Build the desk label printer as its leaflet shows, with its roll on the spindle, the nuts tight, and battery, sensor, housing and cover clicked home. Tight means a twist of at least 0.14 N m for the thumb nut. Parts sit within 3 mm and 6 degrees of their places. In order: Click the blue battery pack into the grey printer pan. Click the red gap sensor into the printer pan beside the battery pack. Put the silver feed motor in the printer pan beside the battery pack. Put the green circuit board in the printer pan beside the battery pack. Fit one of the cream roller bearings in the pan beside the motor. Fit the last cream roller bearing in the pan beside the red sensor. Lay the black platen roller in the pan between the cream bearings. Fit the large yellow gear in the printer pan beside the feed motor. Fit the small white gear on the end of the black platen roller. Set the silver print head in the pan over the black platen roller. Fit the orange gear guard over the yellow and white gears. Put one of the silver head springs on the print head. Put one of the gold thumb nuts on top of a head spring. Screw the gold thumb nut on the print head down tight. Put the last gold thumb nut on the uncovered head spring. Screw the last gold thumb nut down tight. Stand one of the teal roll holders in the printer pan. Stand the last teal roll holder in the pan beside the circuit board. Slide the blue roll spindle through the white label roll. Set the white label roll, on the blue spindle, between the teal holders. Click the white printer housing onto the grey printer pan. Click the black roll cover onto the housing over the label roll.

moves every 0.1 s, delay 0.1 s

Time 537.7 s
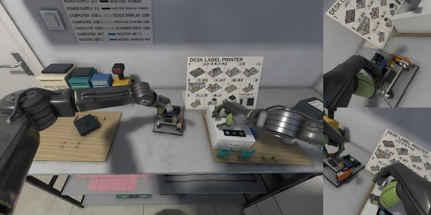C544 R558602340473593523492474596029t515525625i523569625m506569625r490540566l478539559e632554256 L503619361500600501435501424011t517465624i523441625m506437625r491460561l479461555e419558309 E500543

L499498501500533499500
L500498502500533499500t498488496i500502499r499499498l500499499
L500498502500536499500e520526504
L500498502500540499500t496488496m500504499l500499499e532531505
L501498501499534499500
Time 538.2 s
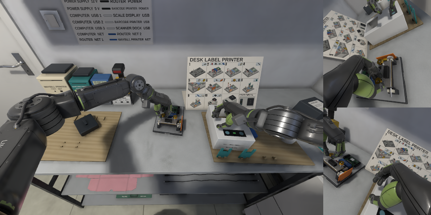C544 R558602340473593523492474596029t515525625i523569625m506569625r490540566l478539559e632554256 L503618361501600501402501479011t518466624i524441624m506438624r490459558l479460552e422565309 E500543

L501498500499518499500t495488496r500499499l500499499
hold
hold
Li499502500r500498499l500499499
L502498501500500500500t498494498i500501500m500502499r500499500
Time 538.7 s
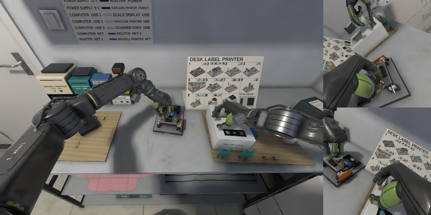C544 R558601340473593523492474596029t515525625i523569625m506569625r490540566l478539559e632553256 L503618361502600500401502511011t517466624i524441624m506438625r490459557l478459551e431570310 E500543

L502498502500501500500t501500500i500500499m500501500r500501500l500501500
L501499503500492500500t500502500i500498500m500498500l500501501
L501499502500474500500t499503500i500496500m500495500r500501500
L499499500500461500500m500497500
L498499498500459499500
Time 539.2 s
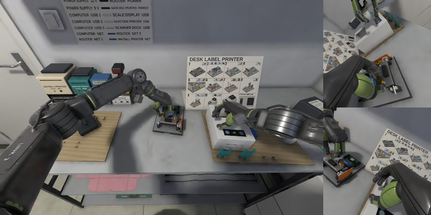C544 R558601340473593523492474596029t515525625i523569625m506569625r490540566l478539559e632553256 L503618362501600501400501494018t519470625i524439625m506436625r490459557l478459551e427570310 E500543

L499499497499462499500i500500499e483496495
L501499497499462499500i500501500
L501499498500461500500
L500499499500461500500
L500499500500459500500t500501500i500499500r500500502l501500501
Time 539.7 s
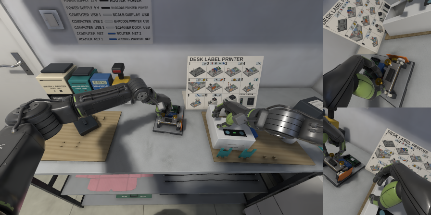C544 R558601340473593523492474596029t515525625i523569625m506569625r490540566l478539559e632553256 L503618362501600501430502428019t517470624i524438624m506435625r490459557l478459551e419567308 E500543

L500499499500453500500i500499500
L500499499500447500500r500500501
L500499500500444501500t499501500i500499500m500499500r500500502l501501502
L499499500500444501500i500498501r500500504l500501504e553503507
L499500499500445501500r500501503l500501503
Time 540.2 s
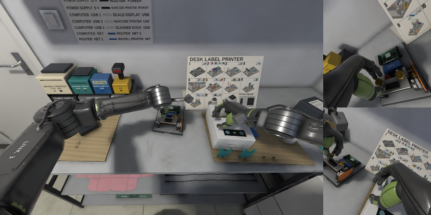C544 R558601340473593523492474596029t515525625i523569625m506569625r490540566l478539559e632553256 L504618362501600502503502400020t517471625i524437624m506435625r490459558l478459552e434570311 E500543

L499500498499446501500i500498501r500500502e558499500
L500500497498448501500t499500500r500500502l500500502e556487497
L499499498499453501500t499495500i500505500m500504500r500500504l501501504e554479496
L499498499500469501500i500506500
L499498499500489500500t500495500i500506500m500504500
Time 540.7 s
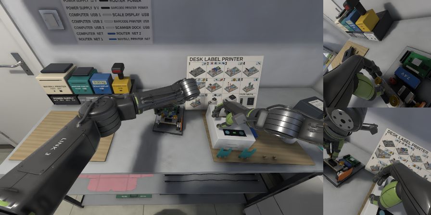C544 R557601340473593523492474596029t515525625i523569625m506569625r490540566l478539559e632553256 L504618363497600501590503456021t515471625i524435626m506435625r490459563l478461558e462565311 E500543

L499499498500515499500t500495500i500506500m501500500r500500501e484496504
L498499498500537500500t500495500i500506500
L498499498500548500500t500499499i499502499m500502499
L498499498500552500500t500494498i499503499m500504499r500500499l500499499e448492504
L498499498500554500500t499489496i499504498m499507498r500500497l500500498
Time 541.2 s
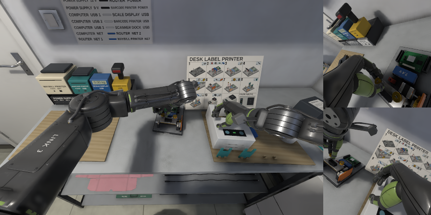C544 R557601339473593523492474596029t515525625i523569625m506569625r490540566l478539559e632553256 L504618363498600502576503435012t516466625i525443626m507435626r490460566l479461560e451563313 E500543

L497499498500555500500t499486496i499506498m500507498l501500497
L497499499500555500500r500500497l501500497e452495493
L496499500500555500500t498487496r500500497
L496498501500550499500t497488496m500507497r500500497l501500497e466494491
L496498502500542499500r500500497e479492494
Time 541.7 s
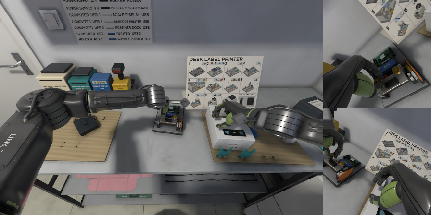C544 R558601340473593523492474596029t515525625i523569625m506569625r490540566l478539559e632553256 L504618361499600502483502401009t518465624i524445625m506437626r490460562l479461556e425559311 E500543

L497499502501536499500r500500497l500500498e489494497
L497498503501534499500
L497498503501534500500t496488496i499503499r499499498l500499498
L497498504501533500500
L498498505500534499500
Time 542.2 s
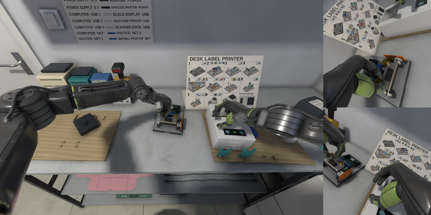C544 R558601340473593523492474596029t515525625i523569625m506569625r490540566l478539559e632553256 L503618361501600501420501440008t518465624i524445625m507438625r491460558l479461553e419558309 E500543

L498498505500538499500t495488496m499506498r500499499l500499499e523530503
L499498503500541499500m499505498e534529504
L500499501500531499500t497494498i500501499m500502499
L500499500500515499500t500501500i500499500m501500500r500501501l500501501
L500498500500494499500t500502500i500497500m501497500
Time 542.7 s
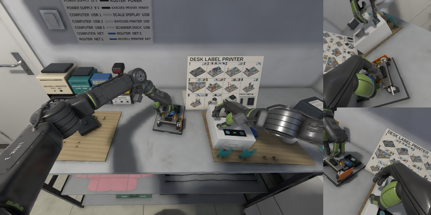C544 R558601340473593523492474596029t515525625i523569625m506569625r490540566l478539559e632553256 L503618362501600500400501508009t518466625i523445625m506438625r490458557l479459551e431569311 E500543

L500499500500473500500t500504500i500495500m500495500
L499499499500462500500t498505499i500491500m500494500r500500502l501500502
L499499498501460500500t497505499m500499500r500500502l500500503
L499499498500461499500t497503500i500495501r500499504e483495495
L500499498500462499500t498500500r500500504
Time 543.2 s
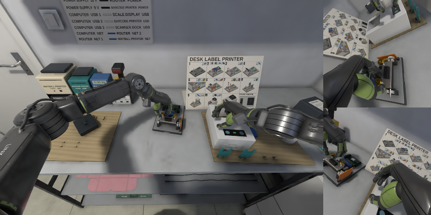C544 R558601339473593523492474596029t515525625i523569625m506569625r490540566l478539559e632553256 L503618362501600501407501463022t517472624i524437625m507433625r490460559l479460554e421568308 E500543

L500499498500462500500m499500500l500500502
L500499499500461500500r500500502
L500499499500458499500r500500502
L500499499500452500500r500500502l501500502
L500499500500447500500m500501500r500500502
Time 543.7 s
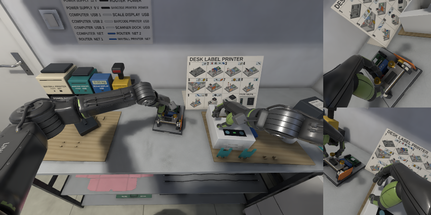C544 R558601340473593523492474596029t515525625i523569625m506569625r490540566l478539559e632553256 L503618362501600502457502410023t516472624i524435626m506433625r490459564l478460557e421567308 E500543

L500499500500445500500
L500499499500444501500m500502500l500500501
L500499499499444501500e558502503
L500500498499446501500m500501500e558495500
L499499498499449501500e556485498
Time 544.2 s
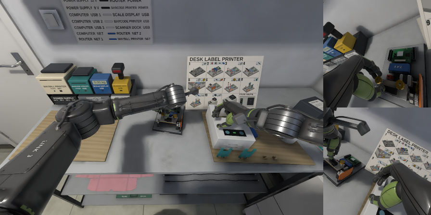C544 R558601340473593523492474596029t515525625i523569625m506569625r490540566l478539559e632553256 L504618362499600503546503411023t516472624i524435626m506434626r490459566l479460559e446570312 E500543

L499499498499454501500t499496500i500503500e553480495
L499498498500471500500i500502500
L499498498500492500500
L498499498500518500500t500496500e483496505
L498499498500538500500
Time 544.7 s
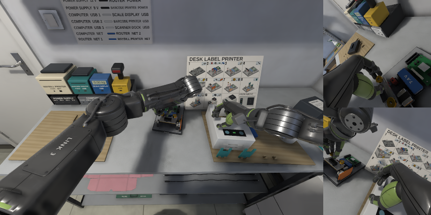C544 R557601339473593523492474596029t515525625i523569625m506569625r490540566l478539559e631553256 L503618363497600501594503465019t515468624i524434626m506434625r490459566l479461559e465565310 E500543

L498498498500548500500t500496500
L499499498500552500500t500496500e448492503
L499499498500554500500
L499499499500555500500t500500499i500504499m500501500
L499499499500555499500t500495498i499506498m500504498r500500499e453494493
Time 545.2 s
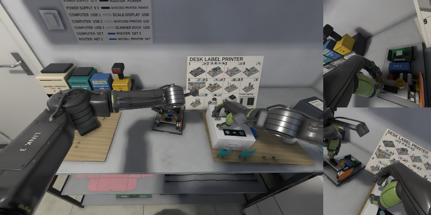C544 R557601339473593523492474596029t515525625i523569625m506569625r490540566l478539559e632553256 L503618362498600502542503409015t515464624i524435626m506434625r490459566l479461559e439561313 E500543

L499499499499554499500t500491497i499507498m500507498r500500497l500500497
L499498499500549499500t500489496m500508497l501500497e470495492
L499498499500541499500r500500497
L500498499500536499500r500500497l501499498e490496497
L500498500500534499500l500500498
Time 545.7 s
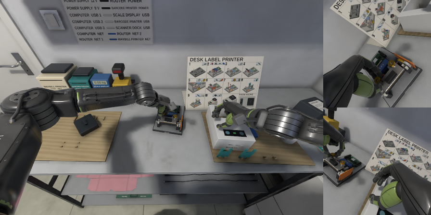C544 R558602339473593523492474596029t515525625i523569625m506569625r490540566l478539559e632553256 L503619362500600502448502414011t515463624i524439625m506435625r490459563l479460556e420558309 E500543

L500498500500534499500t500490497i500501500m500506498r500500497l500500498
L499498501500533499500t500489497r500500497l500500498
L500498501500535500500t499488496l500499498
L500498501501538500500t498488496r500499497l500499498e524528504
L501498501500541499500t496489496e535528504
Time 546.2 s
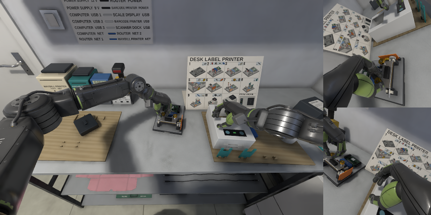C544 R558601340473593523492474596029t515525625i523569625m506569625r490540566l478539559e632553256 L503618362501600500405501469010t518464624i524440625m506437625r490459559l479460553e422563309 E500543

L501499499499530499500i500501499l500499499
L502498498500513499500r499499499l500499499
L501498498t495488496
Li499503500m500503499r499498499
Lt495488496
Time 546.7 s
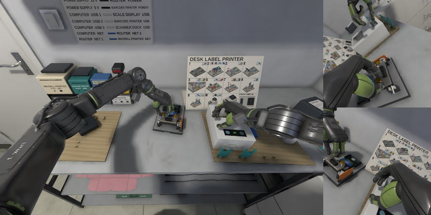C544 R558601340473593523492474596029t515525625i523569625m506569625r490540566l478539559e632553256 L503618362503600500401503510010t518465624i524441624m506437625r490458556l478458551e431570310 E500543

L502499500t497493498i500501500m500502499r500499500
L502499503500502501500t500499500i500499500m500501500r500501500
L501499504500496501500t501501500i501497500m500498500
L500499503500478501500t499503500i500496500m500496500r500501500
L499500501500463501500t498501499m500498500
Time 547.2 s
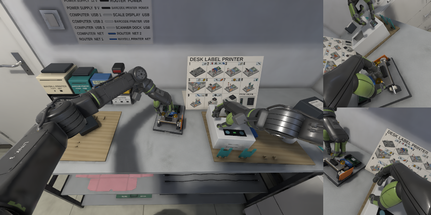C544 R558601340473593523492474596029t515525625i523569625m506569625r490540566l478539559e632553256 L503618363503600500401503511013t519467625i523441625m506438625r490458556l478458551e432570311 E500543

L499500499500459500500
L499499497500461499500i500500499
L500499497500462499500t499498499e489497497
L500499498500462500500i500501500
L500499498500461500500t500498499
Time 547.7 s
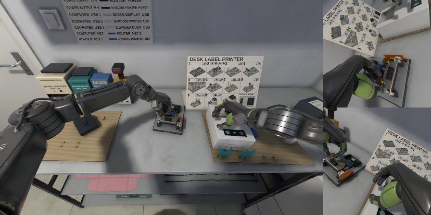C544 R558601339473593523492474596029t515525625i523569625m506569625r490540566l478539559e632553256 L503618363502600501415502447018t517470624i523438624m506435625r490458556l478458551e420567308 E500543

L500498499500460500500t500498500
L500499499500454500500
L500500500500448500500
L500499500500445501500e547502510
L500499500500444501500t501498500
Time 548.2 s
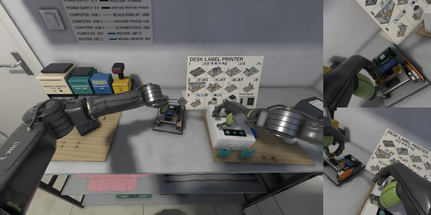C544 R558601340473593523492474596029t515525625i523569625m506569625r490540566l478539559e632553256 L504618363501600502488502401017t517469624i523439624m506435625r490458556l478458551e428569310 E500543

L500499499500444501500
L499500498499445501500e559496501
L499500498499449501500e557483499
L499498499499452501500t499500500i500498501m501500500r500501503l500501503e556483494
L499498499499465500500t498496500i500502501m501504500r500502510l501503509
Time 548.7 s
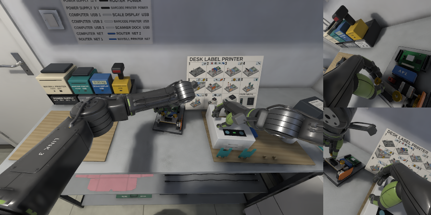C544 R558601340473593523492474596029t515525625i523569625m506569625r490540566l478539559e632553256 L504618364498600502573503431016t517468624i523439624m506435625r490458556l478458551e456567312 E500543

L499499498500483500500
L498499498500507500500i500504500m500499500
L498499497500530500500t499501500i500505500e467497508
L498499498500543500500t499496499i500502500m499503499
L498499498500550500500t500491497i499503498m500506498r500499498l500499498
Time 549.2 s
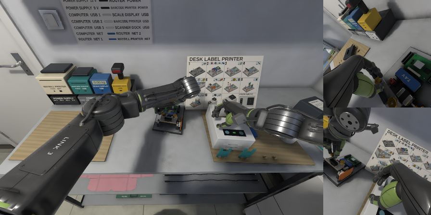C544 R557601339473593523492474596029t515525625i523569625m506569625r490540566l478539559e631553256 L503618364498600502585503448014t516466625i524440626m507434625r490460566l479461560e460564311 E500543

L498499498500554500500t500485495i499504498m500508498r500500497l501500497e445492502
L497499498500555500500t499487496i499504498l501500497
L497498499500555500500r500500497l501500497
L497498500500555500500r500500497e455495492
L497499501500552499500l500500498e464490492
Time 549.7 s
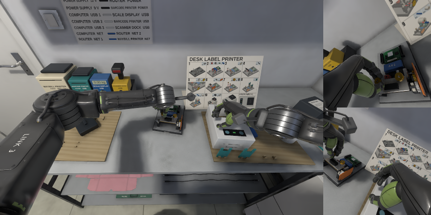C544 R557601340473593523492474596029t515525625i523569625m506569625r490540566l478539559e632553256 L504618363499600502512502401010t518465624i523442625m506437625r490460563l479461557e432561312 E500543

L497499501500545499500t497488496r500500497l500500498
L497498501501539499500
L497498502501536499500r500499497l500499498
L497498503500534499500
L498498503500533499500
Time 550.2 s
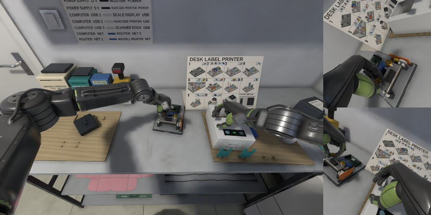C544 R558601340473593523492474596029t515525625i523569625m506569625r490540566l478539559e632553256 L504618363501600501427501431010t518465624i523442625m506438625r490460559l479460553e419559309 E500543

L498498503501533499500t496488496r500499498l500499498
L499498504501536499500e519521503
L499498504501540499500e533525506
L499499503500537499500t496492497i500502499m500503498e538519505
L500499501500523499500t499498500i500501500m500501500r500500501l500500501
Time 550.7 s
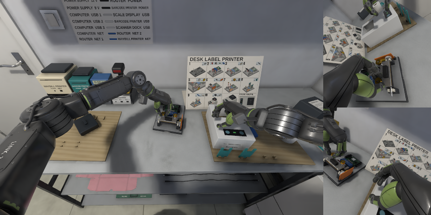C544 R558601340473593523492474596029t515525625i523569625m506569625r490540566l478539559e632553256 L503618364501600500400501492010t518465624i523442625m507438625r490459556l478459551e428569310 E500543

L501499501500503499500t500501500i500499500m500498500
L500499501501481500500t500503500i500496500m500496500
L499499500501465500500t499503499i500495500m500495500
L499499498500460500500m500498500
L499499497500461499500
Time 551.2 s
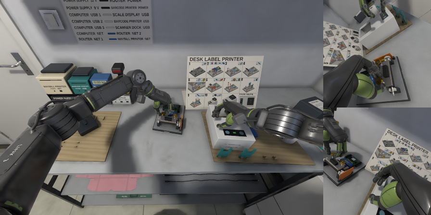C544 R558601340473593523492474596029t515525625i523569625m506569625r490540566l478539559e632553256 L503618364501600500400501491017t520469625i524439625m507436625r490459557l478459552e426571309 E500543

L500498498500462499500t498502500i500498500r500501502l500500502
L500498498500461499500t497502500r500502503l500500503
L500499499500461500500r500501506l501502505
L500499499500460500500t498501500r500500504l500501503
L500498499500454500500i500499500r500500503
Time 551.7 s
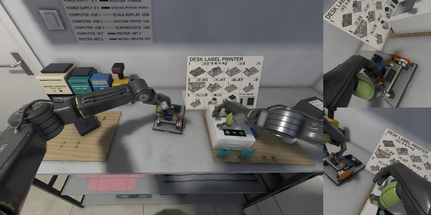C544 R558601340473593523492474596029t515525625i523569625m506569625r490540566l478539559e632553256 L503618363501600502438502422022t516472624i524435625m507434625r490460560l478459555e420568308 E500543

L500499500500448500500r500500502l500500502
L500499500500446500500r500500503l501501503
L500499499500445500500
L500499499500444501500e557502504
L500499499499445501500e560495502
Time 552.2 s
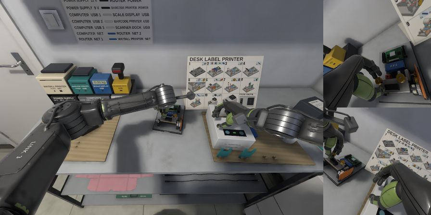C544 R558601340473593523492474596029t515525625i523569625m506569625r490540566l478539559e632553256 L504618364500600503528502404023t515472624i524434625m507434625r490460565l479461559e438571311 E500543

L500500498499448501500e557485499
L499500498499452501500e555479496
L499499499500464501500t500496501i500503501m500504501e545482494
L499498499500481500500t500496500
L499498499500504500500t500495500i500504500m500505500
